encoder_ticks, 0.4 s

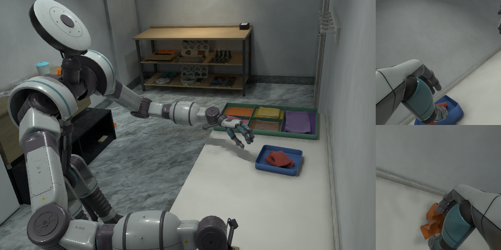R joints 62 54 -40 73 40 -63 41, 828 -595 144, 2 0 -100, 88 -47 1, 63, tips 21 16 153, 30 99 154, 6 100 155. L joints 25 46 -14 91 -63 26 109, 751 346 118, 58 -40 -71, -58 40 -70, 43, tips 21 -27 153, 30 -90 155, 5 -90 154. Torso joints 529. Base. Camera 832 -1210 1024, -21 87 -45, 98 20 -7
2750,2663,1588,2881,2509,1330,2512,63,21,16,153,30,99,154,6,100,155,2337,2574,1890,3083,1326,2342,3286,43,21,-27,153,30,-90,155,5,-90,154,529,0,0,2048

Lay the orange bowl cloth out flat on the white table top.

2765,2655,1592,2832,2516,1331,2484,63,21,16,153,30,99,154,6,100,155,2337,2574,1891,3083,1327,2343,3285,43,21,-27,153,30,-90,155,6,-90,154,529,0,0,2048
